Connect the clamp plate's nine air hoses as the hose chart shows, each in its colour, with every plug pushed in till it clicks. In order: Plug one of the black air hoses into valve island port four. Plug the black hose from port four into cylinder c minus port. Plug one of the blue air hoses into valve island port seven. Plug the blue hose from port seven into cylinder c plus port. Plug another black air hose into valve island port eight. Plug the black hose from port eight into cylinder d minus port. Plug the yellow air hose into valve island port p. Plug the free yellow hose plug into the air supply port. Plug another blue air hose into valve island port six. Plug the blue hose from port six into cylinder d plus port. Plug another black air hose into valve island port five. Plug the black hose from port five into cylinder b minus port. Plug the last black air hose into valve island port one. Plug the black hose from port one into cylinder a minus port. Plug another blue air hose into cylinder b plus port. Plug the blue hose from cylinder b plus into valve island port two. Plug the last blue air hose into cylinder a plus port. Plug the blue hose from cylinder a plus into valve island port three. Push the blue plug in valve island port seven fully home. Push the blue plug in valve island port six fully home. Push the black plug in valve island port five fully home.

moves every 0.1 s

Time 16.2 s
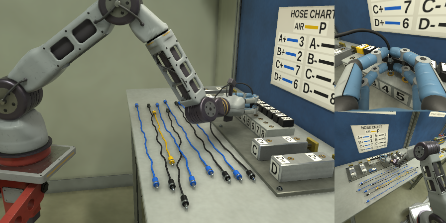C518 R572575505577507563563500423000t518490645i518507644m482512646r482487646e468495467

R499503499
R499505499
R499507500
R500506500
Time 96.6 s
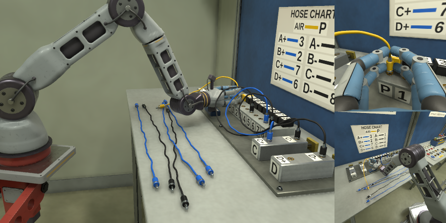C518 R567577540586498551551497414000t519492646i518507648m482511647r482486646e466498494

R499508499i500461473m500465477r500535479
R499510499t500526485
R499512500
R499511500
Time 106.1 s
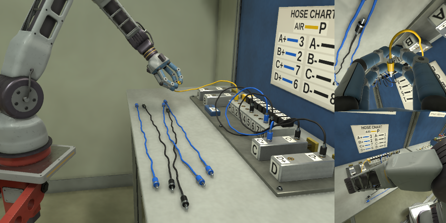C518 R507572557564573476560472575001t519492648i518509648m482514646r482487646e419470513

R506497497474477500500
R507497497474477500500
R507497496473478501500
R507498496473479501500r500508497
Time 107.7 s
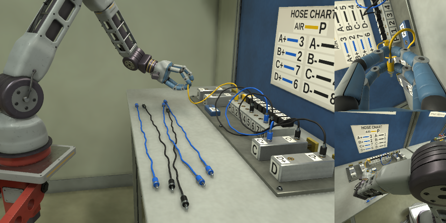C518 R521568551591533474470594514001t519492648i518509648m482514646r482488646e425476520

R509500495468487501500i500481492m500487495r500513495
R509500495468487501500i500483492m500488495r500512495
R509500496468488501500i500481492m500487495r500513495
R510501495467488500500t499514494i500480491m500485494r500515494
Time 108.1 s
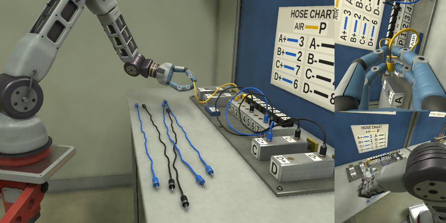C518 R525568549595523478470589465001t519492648i518509648m482514646r482488646e428478520

R511502496467489500500t499511495i500484493m500490496r500510496
R511501495467489500500t499512495i500483493m500488496r500511496
R511502496467490500500t499509496i500488495m500493497r500507497
R512503496467490499500i500487494m500492497r500508497
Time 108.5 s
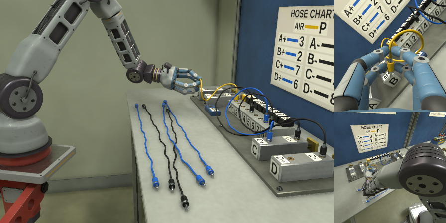C518 R529568547598515484479561423001t519492648i518509648m482514646r482488646e432480520

R513505497466491498500i500488495m500493497r500506497
R513506496466491498500i500486494m500492497r500508497
R515510497468492499500i500488495m500493497r500507497
R518512497471493498500i500486494m500492497r500509497
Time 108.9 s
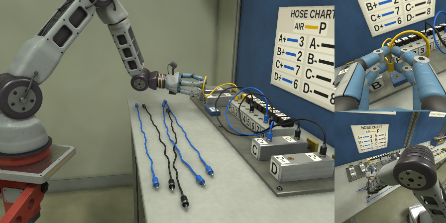C518 R535571546599507492491517402001t519492648i518509648m482514646r482487646e439484520

R519519499480495498500i500488495m500493497r500507497
R519522499m500493498r500507498
R513516499
R506507499
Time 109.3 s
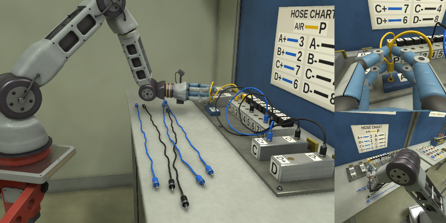C518 R542578546600504495495500400001t519492648i518509648m482514646r482487646e447492522

hold
hold
R498501501
R497503501t499512495i500484493m500489496r500512495
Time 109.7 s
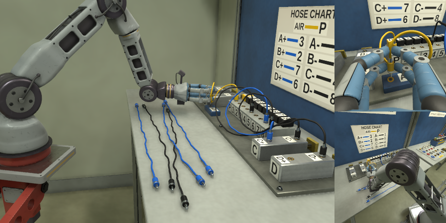C518 R542579546600504495495500400001t519492648i518509648m482514646r482487646e447492522

R498504501t499515493i500480490m500485493r500516493
R500504500i500479490
R501504500m500485494
R501504500t499516492i500478489m500483493r500517492
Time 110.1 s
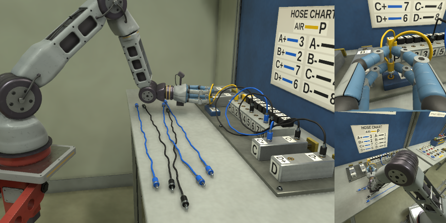C518 R542580546600504495495500400001t519492648i518509648m482514646r482488646e447493523

R501504501t499518490i500474486m500479490r500520490
R500504501t499521489i500471484m500476488r500523488
R499504501t499523487i500468481m500473486r500526486
R499504501t499525485i500465478m500470483r500529483
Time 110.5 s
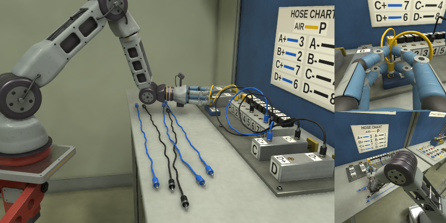C518 R542581546600504495495500400000t519493647i518509647m482514646r482489646e448494523

R499507501t499527484i500462476m500467481r500531481
R499510500500500501500r500531481
R499512500
R499515500
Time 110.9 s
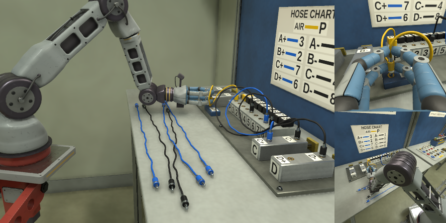C518 R542582546600503495495501400000t519493647i518509647m482514646r482489646e448495523

R499518500
R499517500i500463476
hold
R499517500
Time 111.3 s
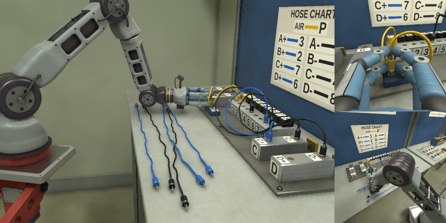C518 R542583546600502495495501400000t519493647i518509647m482514646r482490645e449496524

hold
hold
R499510500t499523487i500467480m500471485r500526485
R499502500t499521489i500470484m500474488r500522488
R499497500t499519490i500473485m500477489r500520490
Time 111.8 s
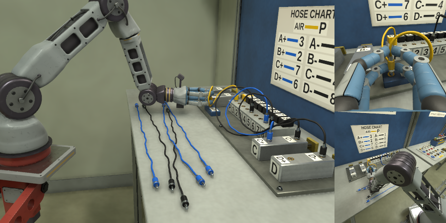C518 R542582546600504495495500400000t519493647i518509647m482514646r482490645e448495523

R499494500t499518491i500474487m500479490r500518491
R499494500t499517492i500476488m500480491r500517492
Rt499512494i500482492m500487495r500511495
Rt499509496i500487495m500492497r500506498
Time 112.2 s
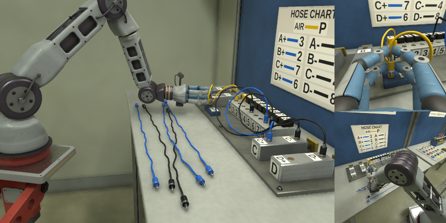C518 R541581546600504495495500400001t519492648i518509648m482514646r482488646e447493523

Ri500488495
Rm500493497
Rt499509496
hold
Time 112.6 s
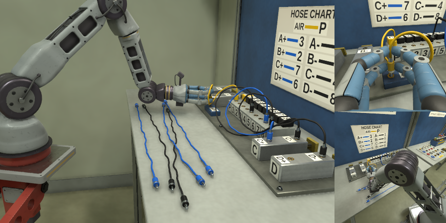C518 R541581546600504495495500400001t519492648i518509648m482515646r482488646e447493523

hold
Rr500506498
hold
hold
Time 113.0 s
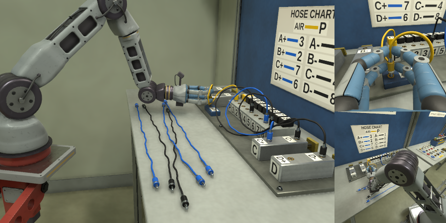C518 R541581546600504495495500400001t519492648i518509648m482514646r482488646e447493523

Rm500493498
hold
hold
hold
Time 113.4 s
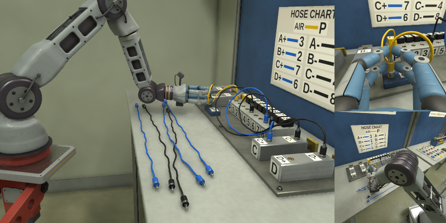C518 R541581546600504495495500400001t519492648i518509648m482515646r482488646e447493523

hold
hold
hold
hold
hold
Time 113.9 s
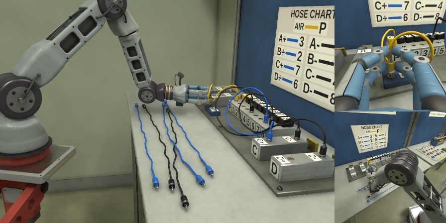C518 R541581546600504495495500400001t519492648i518509648m482515646r482488646e447493523

hold
hold
hold
hold
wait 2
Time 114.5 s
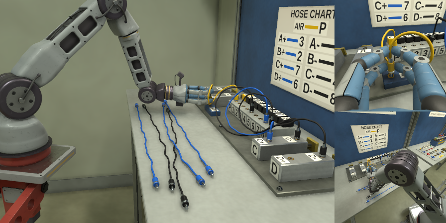C518 R541581546600504495495500400001t519492648i518509648m482515646r482488646e447493523

hold
hold
hold
hold
hold
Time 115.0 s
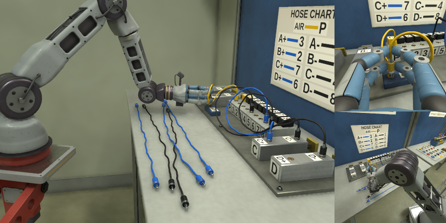C518 R541581546600504495495500400001t519492648i518509648m482515646r482488646e447493523

hold
hold
hold
R503499501501500500500
R504499501
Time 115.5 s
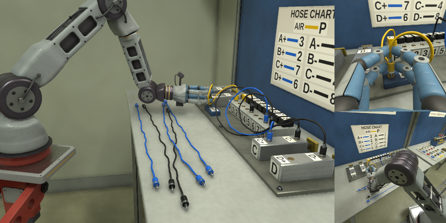C518 R542581546600504495495501400001t519492648i518509648m482515646r482488646e447493523

R504500501i500487495m500491497r500506497
R502501501t499510496i500486494m500489496r500508497
R501502501t499512495i500484493m500488495r500509496
R501503501t499513494i500482492m500486494r500511495
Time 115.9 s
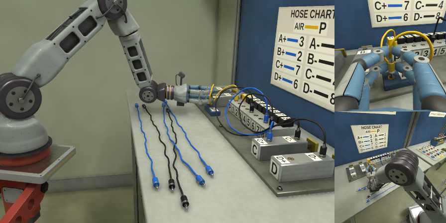C518 R542580546600504496496501400001t519492648i518509648m482515647r482489646e448493522

R502504501t499514494i500481491m500484494r500512495
R502504501t499515493i500479490m500483493r500514494
R501505502
hold
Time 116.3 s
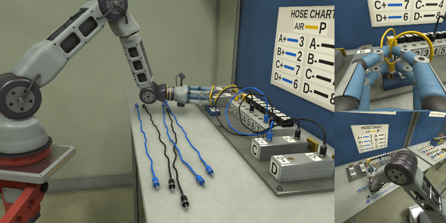C518 R543581546600504496496501400001t519492648i518509648m482515646r482490646e448494523

R500505501
hold
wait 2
R501500502
R500495501
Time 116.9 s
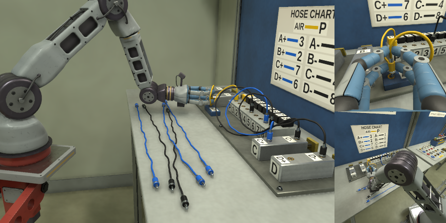C518 R543581546600505496495501400001t519492648i518509648m482516646r482490646e448494523

R500494501500497500500
R501495500500492500500
R501498498500488500500t499511495i500484493m500488495r500508496
R501498497499486499500t499508496i500488495m500492497r500504498
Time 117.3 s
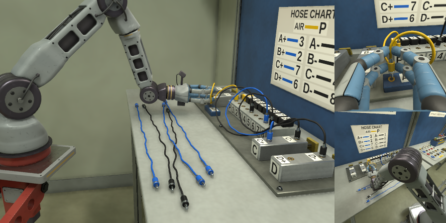C518 R543579546600504508508501400001t519492648i518509648m482515646r482489646e448491519

R500499498499487500500
R500500498499490500500t499509496i500487495m500492497r500507497
Ri500488496m500493498r500506498
R500501500500498500500
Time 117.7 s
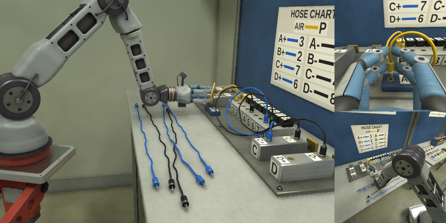C518 R543579546598504519519500402001t519492648i518509648m482515646r482488646e450490514

hold
hold
hold
R500501500502500500500i500489495
R499503500504500501500
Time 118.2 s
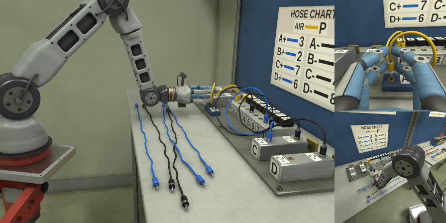C518 R543580546598504520520502402001t519492648i518509648m482514646r482488646e450490513

R500504500
R500504500
R501504500
R501504500
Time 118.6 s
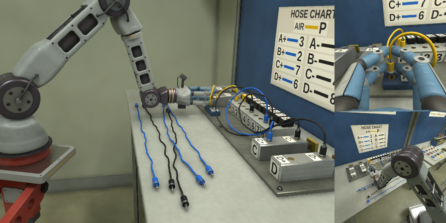C518 R543581546598504520520504402001t519492648i518509648m482514646r482488646e451491514

R500504500
R499503500
R499503500i500488495m500492497r500507497
Rm500493497
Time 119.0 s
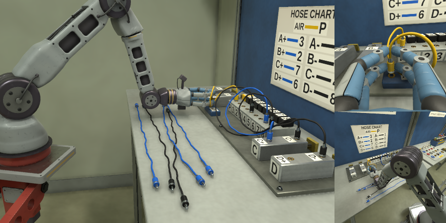C518 R543582546598504520520503402001t519492648i518509648m482514646r482488646e452492514

R500501500m500492497
Rt500511495i500486494m500490496r500509496
Rt500514494i500482492m500486495r500513495
R500502500t499520490i500473485m500477489r500522489
R499503500t499527484i500463476m500467481r500532481
R499505500t499528483i500461474m500466480r500533479
R499508500
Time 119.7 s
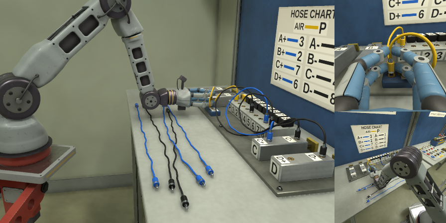C518 R542583546598504520520503402000t519493647i518509647m482513646r482489646e452492515

R499509500r500533480
R499511499
R499512500
R499513500
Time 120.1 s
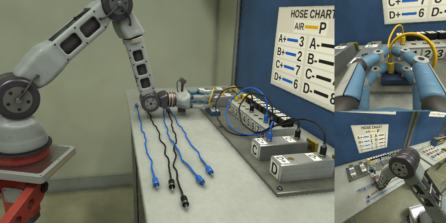C518 R542585546598503520520504402000t519493647i518509647m482513646r482489645e454494515

R499511500
R499511500
hold
hold
R499505499t499525485i500465478m500469483r500530483
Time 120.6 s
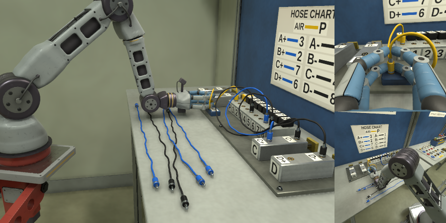C518 R542585546598503520520503402000t519493647i518509647m482513646r482489645e454495516

R499501499t499512493i500481489m500482492r500516492
R499500499t499496498i500501497m500498499r500500499
R497500499t499490499i500509499m500504501r500493501
R486499497t499489500i500510500m500505501r500493501
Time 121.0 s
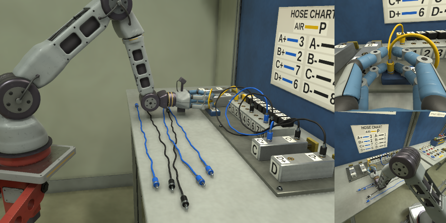C518 R542584546598504520520503402010t518486646i518513645m482515646r482485646e453494515

R472497495i500509501m500505501r500494501
R462493493t500498501i500504501r500498501
R459489492t500499500i500502500m500504500r500498500
R462481492t500496500i500505500m500505500r500496500
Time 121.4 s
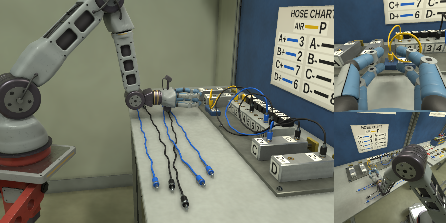C518 R526581543598505520520503402022t518481647i518519646m482520647r482481647e447488516

R467473494t500492500i500507500m500507500r500493500
R476464495
R482460497i500504500
R487462497
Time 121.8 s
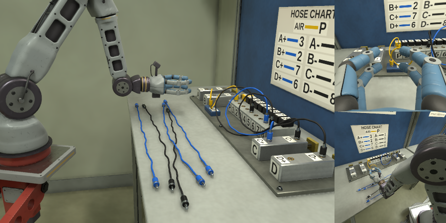C518 R516566541598504520520503402036t518474647i518526646m482526647r482474647e434475510

R490468498
R494482499
R498493500
hold
hold
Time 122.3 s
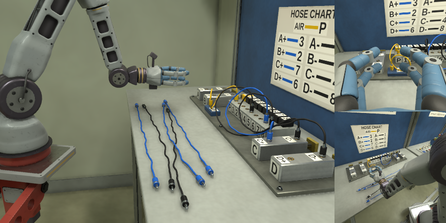C518 R514560540598505520520503402036t518473647i518526646m482526647r482474647e426469505

Rt500502500i500499500m500497500r500503500
Rt500505500i500495500m500494500r500506500
Rt500506500
Rt500505500i500495500m500494500r500506500
Rt500504500i500495500
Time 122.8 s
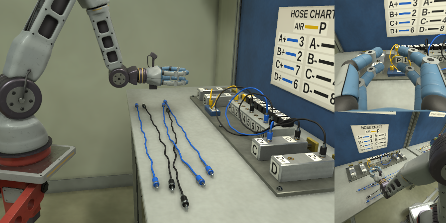C518 R514560540598505520520503402026t518479647i518521646m482520647r482480647e426469505

Rt500504499i500496499m500494498r500505498
R498500501t500508498i500489497m500488496r500512496
R489498506500502500500t500501500i500499500m500500499r500499500
R481497512501505501500m500503501r500497501
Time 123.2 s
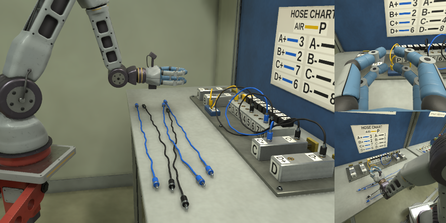C518 R513559541598505519519503402012t518486646i518514645m482512645r482488645e425469506

R479501521502512504500m500506502
R482507526504519507500i500502501
R485510528507524510500
R489510526511527512500
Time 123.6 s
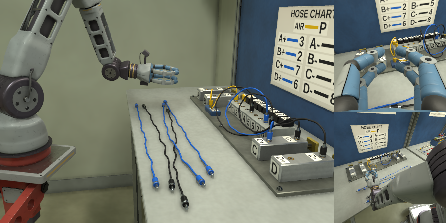C518 R505561550599513495494510401019t518483647i518518647m482518646r482483646e417471516

R491509524514527514500
R492509520516525515500
R494507517518523516500
R495506516519522516500
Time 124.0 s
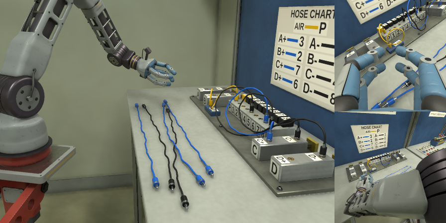C518 R502566558587537466456526414019t518483647i518518647m482518646r482482646e415474523

R496505515520521517500
R496505514521520518500
R497505514522519518500
R497506513522518518500
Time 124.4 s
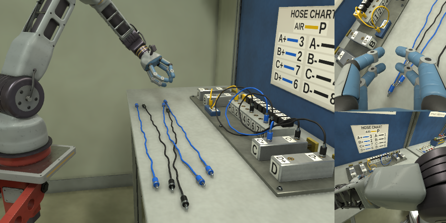C518 R499569564563567460427533441019t518483647i518518647m482518646r482482646e418475523

R497507512522517519500
R497508512522517520500
R497509512522516520500
R497511512522516520500
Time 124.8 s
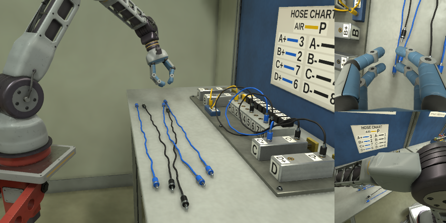C518 R497573570532591473407524471019t518483647i518518647m482518646r482482646e424475520

R497513512521516520500
R497516512520515519500
R496518511516511515500
R496518508510507510500
